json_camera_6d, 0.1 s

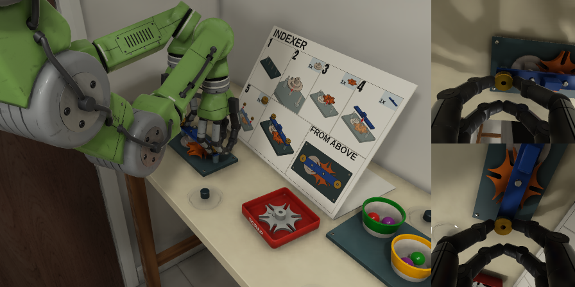R 12 9 890, 7 85 53, 57 -47 67, 20, tips 18 -17 146, 18 18 146, -18 6 142, -18 -6 142. L -100 -59 991, -9 87 49, 63 43 -64, 20, tips 18 18 146, 18 -18 146, -18 -6 141, -18 6 141. Base. Camera 569, -1 -83 -56
{"right": {"position": [0.012, 0.009, 0.890], "rotation": [-0.817, -0.251, 0.519, 0.572, -0.469, 0.673], "gripper": 0.020, "thumb": [0.018, -0.017, 0.146], "index": [0.018, 0.018, 0.146], "middle": [-0.018, 0.006, 0.142], "ring": [-0.018, -0.006, 0.142]}, "left": {"position": [-0.100, -0.059, 0.991], "rotation": [0.767, -0.250, 0.591, 0.635, 0.428, -0.643], "gripper": 0.020, "thumb": [0.018, 0.018, 0.146], "index": [0.018, -0.018, 0.146], "middle": [-0.018, -0.006, 0.141], "ring": [-0.018, 0.006, 0.141]}, "base": [0.000, 0.000, 0.000]}

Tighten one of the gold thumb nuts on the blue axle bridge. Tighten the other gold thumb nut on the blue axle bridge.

{"right": {"position": [0.006, 0.012, 0.886], "rotation": [-0.437, -0.438, 0.786, 0.898, -0.258, 0.355], "gripper": 0.005, "thumb": [0.018, -0.004, 0.140], "index": [0.018, -0.003, 0.137], "middle": [-0.018, -0.003, 0.138], "ring": [-0.018, 0.003, 0.138]}, "left": {"position": [-0.104, -0.063, 0.998], "rotation": [0.977, 0.006, 0.213, 0.175, 0.552, -0.815], "gripper": 0.005, "thumb": [0.018, 0.004, 0.140], "index": [0.018, 0.001, 0.138], "middle": [-0.018, 0.001, 0.138], "ring": [-0.018, -0.001, 0.138]}, "base": [0.000, 0.000, 0.000]}
